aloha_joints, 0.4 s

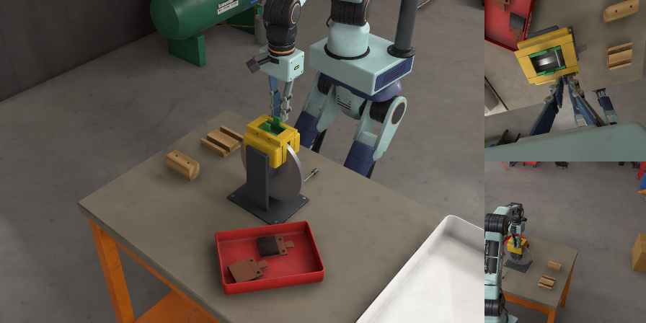R joints -23 27 -4 87 2 67 13, 522 173 1046, -1 -1 -100, 9 -100 1, 12. Torso joints 355. Camera 1369 983 1839, -51 -58 -63, -74 67 -2
[-0.394, 0.466, -0.074, 1.524, 0.031, 1.168, 0.222, 0.09, 0.355]

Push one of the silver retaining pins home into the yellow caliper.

[-0.387, 0.492, -0.073, 1.483, 0.032, 1.168, 0.213, 0.00, 0.355]
